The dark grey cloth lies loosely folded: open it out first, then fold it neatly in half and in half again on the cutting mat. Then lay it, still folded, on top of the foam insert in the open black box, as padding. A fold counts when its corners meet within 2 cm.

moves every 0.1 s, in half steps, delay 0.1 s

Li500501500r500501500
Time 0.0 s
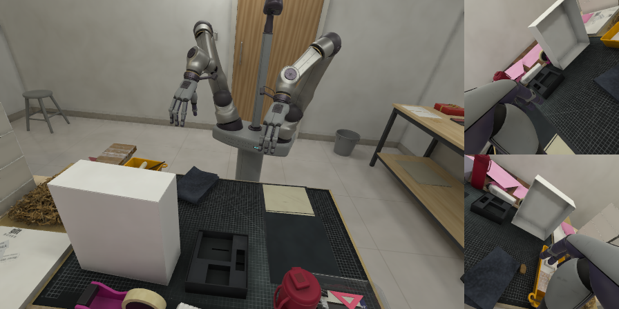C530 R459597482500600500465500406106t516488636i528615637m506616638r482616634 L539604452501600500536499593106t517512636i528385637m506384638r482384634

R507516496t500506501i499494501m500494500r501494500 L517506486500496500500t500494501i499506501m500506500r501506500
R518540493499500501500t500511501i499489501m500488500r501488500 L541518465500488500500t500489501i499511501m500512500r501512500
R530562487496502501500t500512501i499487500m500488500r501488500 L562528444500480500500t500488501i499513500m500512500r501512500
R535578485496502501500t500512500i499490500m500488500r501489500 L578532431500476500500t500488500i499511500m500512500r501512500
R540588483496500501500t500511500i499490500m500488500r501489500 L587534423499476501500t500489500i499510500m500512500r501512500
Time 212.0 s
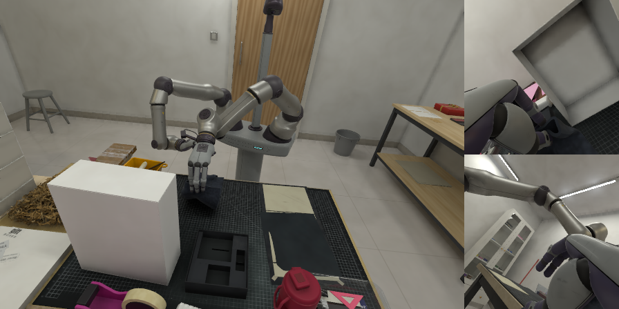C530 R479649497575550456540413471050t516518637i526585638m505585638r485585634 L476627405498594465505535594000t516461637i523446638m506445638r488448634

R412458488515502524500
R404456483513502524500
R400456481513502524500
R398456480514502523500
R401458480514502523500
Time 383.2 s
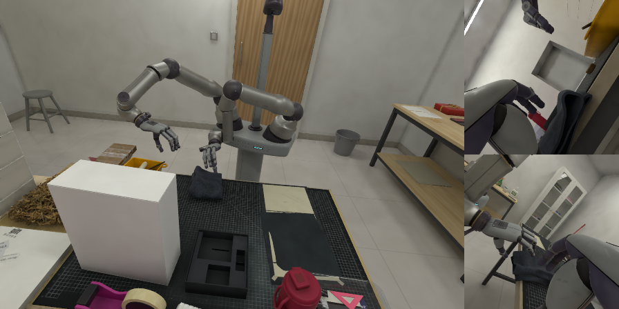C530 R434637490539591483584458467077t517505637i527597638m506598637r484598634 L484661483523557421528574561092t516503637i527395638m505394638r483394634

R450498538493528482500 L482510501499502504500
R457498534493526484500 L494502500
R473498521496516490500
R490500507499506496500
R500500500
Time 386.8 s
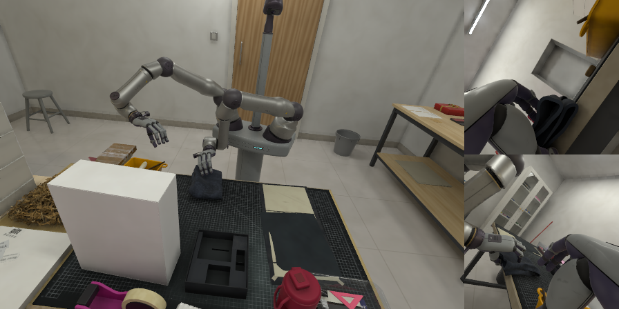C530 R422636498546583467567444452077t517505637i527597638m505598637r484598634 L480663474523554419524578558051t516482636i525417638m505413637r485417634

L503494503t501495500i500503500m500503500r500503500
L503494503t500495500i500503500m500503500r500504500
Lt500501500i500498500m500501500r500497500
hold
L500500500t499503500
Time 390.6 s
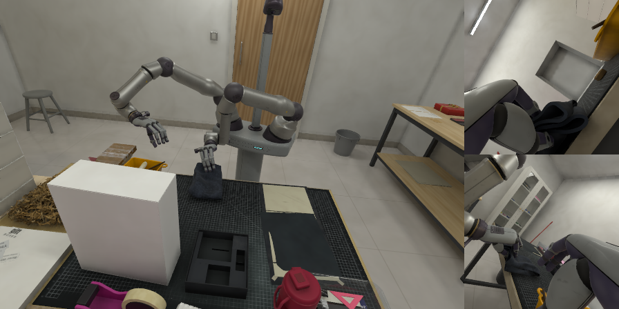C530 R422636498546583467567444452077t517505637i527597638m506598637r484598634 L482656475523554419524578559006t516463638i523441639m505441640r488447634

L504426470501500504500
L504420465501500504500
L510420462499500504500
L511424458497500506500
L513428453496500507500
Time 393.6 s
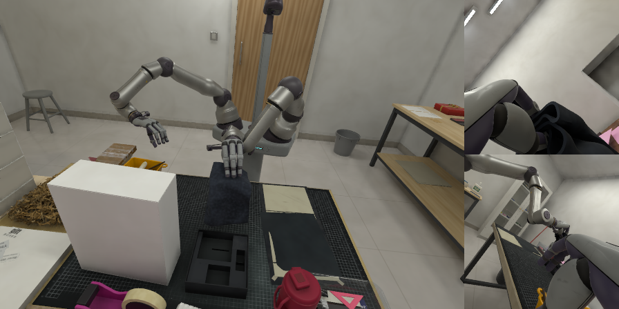C530 R422636498546583467567444452077t517505637i527597638m505598637r484598634 L504605395509547412508588548005t515463638i523441639m506441640r488447634

hold
hold
hold
hold
hold
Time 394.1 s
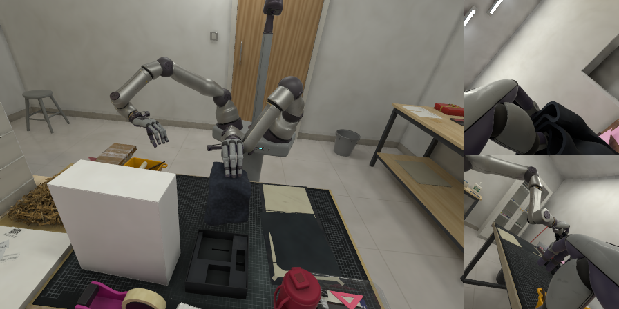C530 R422636498546583467567444452077t517505637i527597638m506598637r484598634 L504605395509547412508588548005t515463638i523441639m505441640r488447634

hold
hold
hold
L497496477499504499500
L496492453501506499500
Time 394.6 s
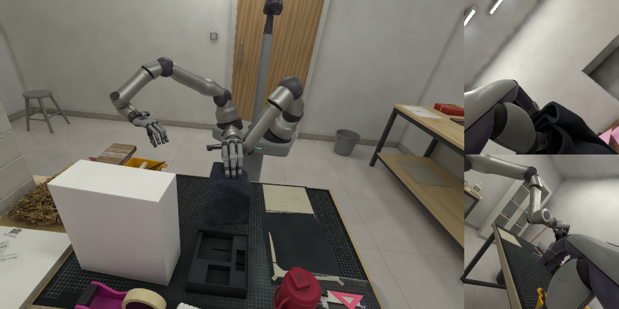C530 R422636498546583467567444452077t517505637i527597638m506598637r484598634 L504605395509547412508588548005t515463638i523441639m506441640r488447634

L499492445503506500500
L500492446501506499500
L502494448501506499500
L500494446501506499500
L500496443503504500500
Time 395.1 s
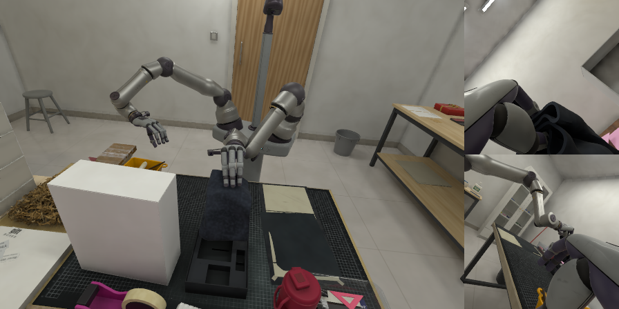C530 R422636498546583467567444452077t517505637i527597638m506598637r484598634 L503603380505548413512587549005t516463638i523441639m505441640r488447634

L499500439501504501500
L497500441500506500500
L496502439
L499502439501504501500
L499502439501504501500
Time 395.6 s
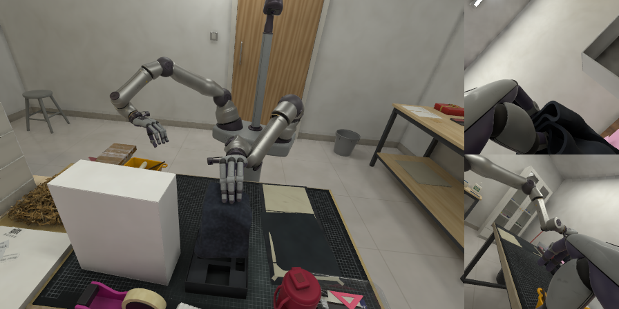C530 R422636498546583467567444452077t517505637i527597638m506598637r484598634 L502603364503550413514586550006t516463638i523441639m505441640r488447634

L497504443
L496510448
L497514463
L499514476
L499510487
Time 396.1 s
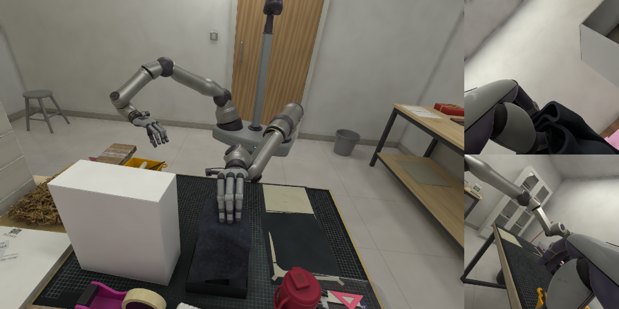C530 R422636498546583467567444452077t517505637i527597638m506598637r484598634 L502605351501551414514585551006t516463638i523441639m506441640r488447634

hold
hold
hold
hold
hold
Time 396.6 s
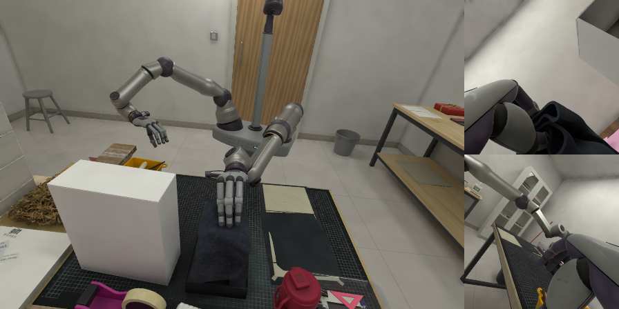C530 R422636498546583467567444452077t517505637i527597638m505598637r484598634 L502606350501550414514585550006t516463638i523441639m506441640r488447634

hold
hold
hold
hold
hold
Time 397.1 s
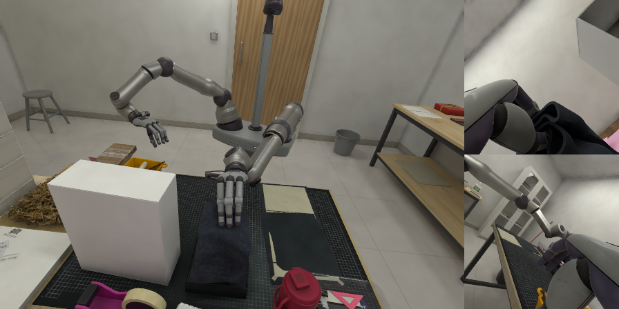C530 R422636498546583467567444452077t517505637i527597638m506598637r484598634 L502606350501550414514585550006t516463638i523441639m506441640r488447634

hold
hold
hold
hold
hold
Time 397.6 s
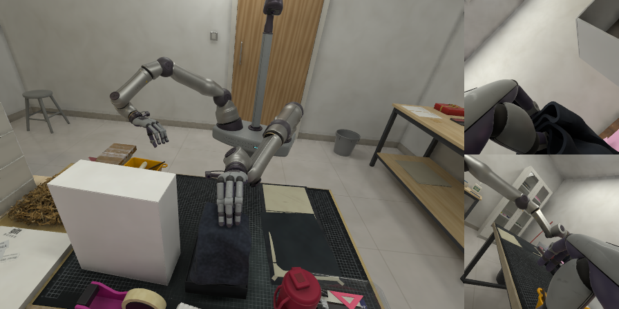C530 R422636498546583467567444452077t517505637i527597638m505598637r484598634 L502606350501550414514585550006t516463638i523441639m506441640r488447634

hold
hold
hold
hold
hold
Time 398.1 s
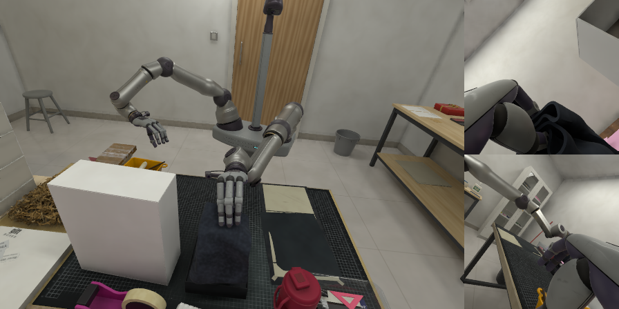C530 R422636498546583467567444452077t517505637i527597638m506598637r484598634 L502606350501550414514585550006t516463638i523441639m506441640r488447634

hold
hold
hold
hold
hold
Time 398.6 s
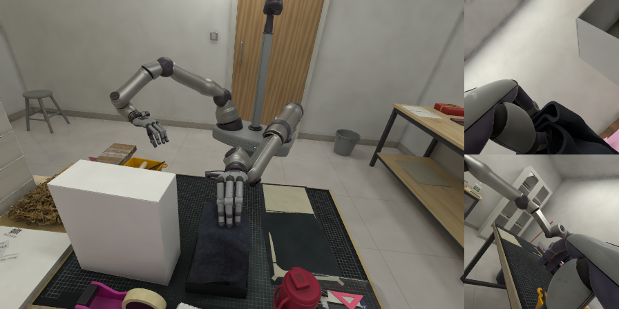C530 R422636498546583467567444452077t517505637i527597638m505598637r484598634 L502606350501550414514585550006t516463638i523441639m505441640r488447634

hold
hold
hold
hold
hold
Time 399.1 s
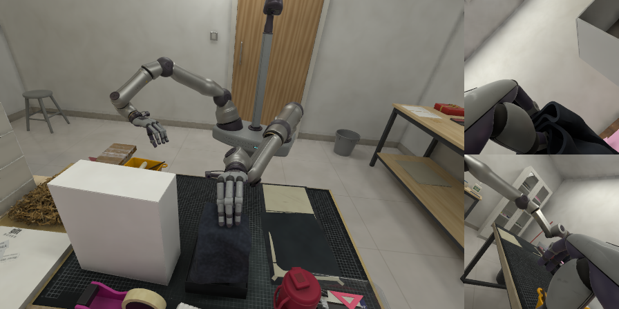C530 R422636498546583467567444452077t517505637i527597638m505598637r484598634 L502606350501550414514585550006t516463638i523441639m505441640r488447634

hold
L503514494501504501500
L504528490501506504500
L504536493
L500534500
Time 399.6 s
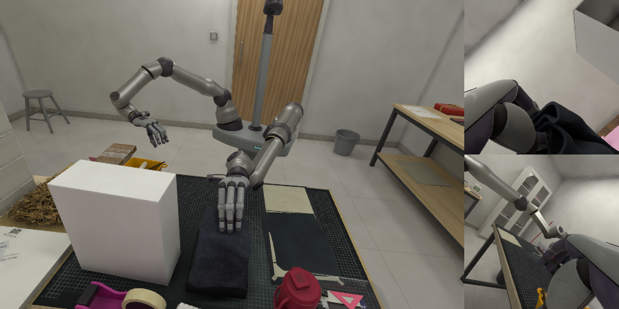C530 R422636498546583467567444452077t517505637i527597638m506598637r484598634 L503610349498551414514585550006t516463638i523441639m506441640r488447634

L500530503
L500530508
L500530514
L501528516
L500528517
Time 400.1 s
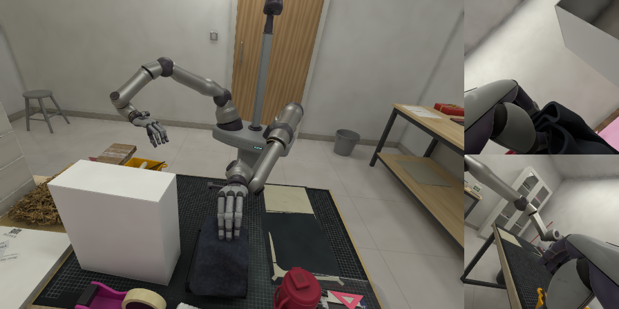C530 R422636498546583467567444452077t517505637i527597638m506598637r484598634 L502619351498551414514585550006t516463638i523441639m505441640r488447634

L500526514
L500516508
hold
hold
hold
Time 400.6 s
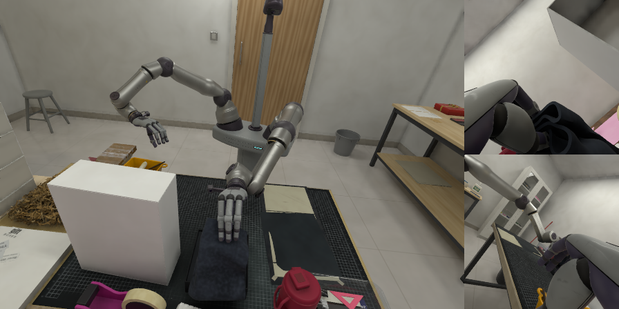C530 R422636498546583467567444452077t517505637i527597638m505598637r484598634 L502623353498551414514585550006t516463638i523441639m505441640r488447634

hold
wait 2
L499480496500500497500
L499460493
L499448490500502497500
L501448487500504494500
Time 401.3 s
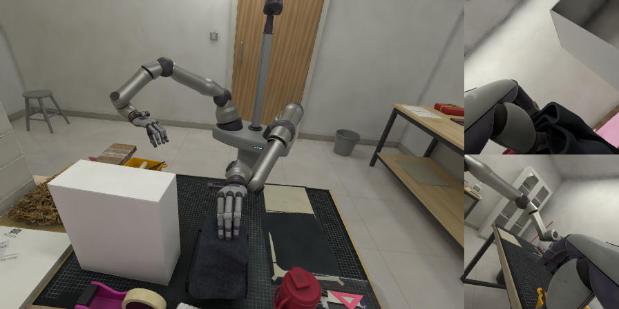C530 R422636498546583467567444452077t517505637i527597638m505598637r484598634 L502617352499551414515585550006t516463638i523441639m506441640r488447634

L501448487500506494500
L501454487499506496500
L500470486
L499490487
L496504490
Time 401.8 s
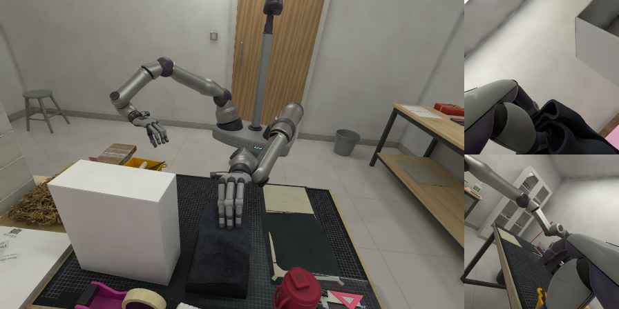C530 R422636498546583467567444452077t517505637i527597638m506598637r484598634 L502606349497551414520585549005t516463638i523441639m506441640r488447634

L499510493
L500518497499502499500
L503520500
L499524501
L500520503499500501500
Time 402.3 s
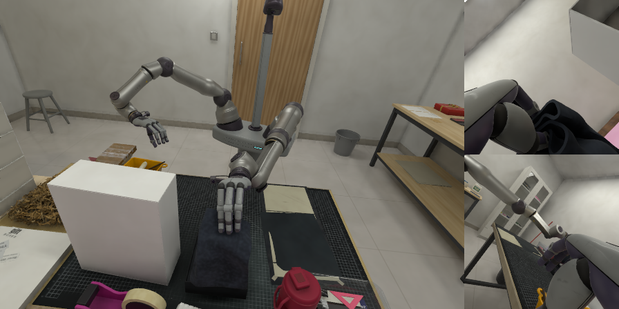C530 R422636498546583467567444452077t517505637i527597638m505598637r484598634 L502610347497551414521584549005t516463638i523441639m505441640r488447634

L501512501
hold
hold
hold
hold
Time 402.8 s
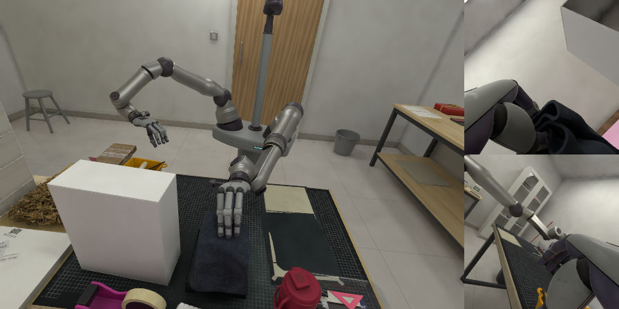C530 R422636498546583467567444452077t517505637i527597638m506598637r484598634 L502612348497550414521585549005t516463638i523441639m506441640r488447634

hold
hold
hold
hold
hold
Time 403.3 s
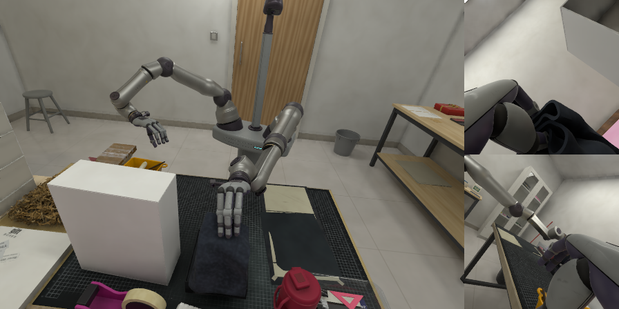C530 R422636498546583467567444452077t517505637i527597638m505598637r484598634 L502612348497550414521585549005t516463638i523441639m505441640r488447634

hold
hold
hold
hold
hold
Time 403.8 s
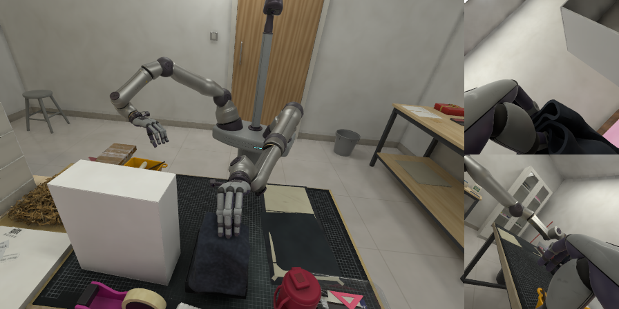C530 R422636498546583467567444452077t517505637i527597638m506598637r484598634 L502612348497550414521585549005t516463638i523441639m505441640r488447634

hold
hold
hold
hold
hold
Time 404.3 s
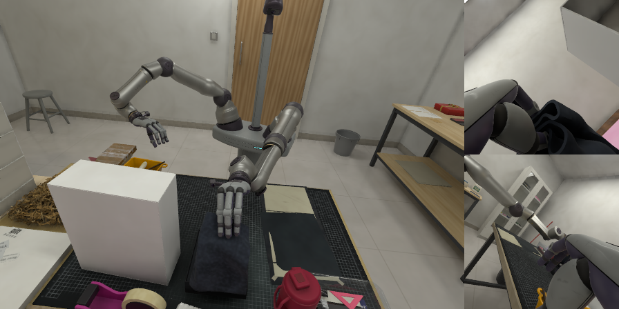C530 R422636498546583467567444452077t517505637i527597638m506598637r484598634 L502612348497550414521585549005t516463638i523441639m505441640r488447634

hold
hold
hold
hold
hold
